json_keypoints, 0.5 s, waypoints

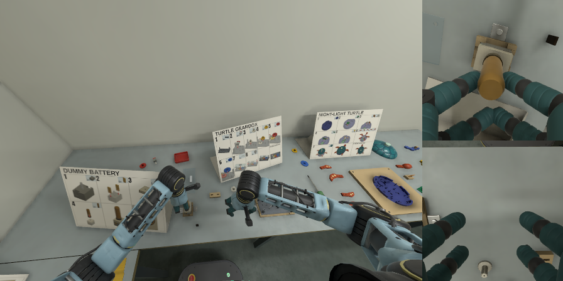R 333 -141 109, 0 0 -100, -1 100 0, 48, tips 19 -32 130, 19 32 131, -19 32 131, -19 -32 131. L 379 105 101, 1 0 -100, -97 -24 -1, 15, tips 19 14 130, 19 -17 131, -19 -4 126, -19 6 126. Base. Camera 133 -7 743, 70 -5 -72, -8 -100 0
{"right": {"points": [332.9, -141.2, 229.1, 333.2, -175.0, 109.0, 332.6, -106.7, 109.2], "thumb": [18.6, -32.2, 130.4], "index": [18.6, 32.3, 130.7], "middle": [-18.6, 32.0, 130.8], "ring": [-18.6, -32.3, 130.7]}, "left": {"points": [378.6, 104.7, 221.4, 362.6, 101.1, 101.2, 396.3, 109.3, 101.5], "thumb": [18.8, 14.3, 129.5], "index": [18.6, -16.6, 130.5], "middle": [-18.6, -3.9, 125.9], "ring": [-18.6, 5.5, 126.4]}, "base": [0.0, 0.0, 0.000]}

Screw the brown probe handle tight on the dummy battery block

{"right": {"points": [333.0, -141.4, 229.1, 333.3, -175.4, 108.9, 332.7, -106.6, 109.2], "thumb": [18.6, -32.4, 130.4], "index": [18.6, 33.4, 130.8], "ring": [-18.6, -33.4, 130.7]}, "left": {"points": [398.9, 97.9, 220.9, 393.0, 106.2, 100.9, 404.7, 89.7, 100.9], "thumb": [18.8, -15.2, 112.7], "index": [18.6, 27.3, 98.5], "middle": [-18.6, 26.0, 102.0], "ring": [-18.6, -25.3, 102.5]}, "base": [0.2, 0.0, 0.000]}
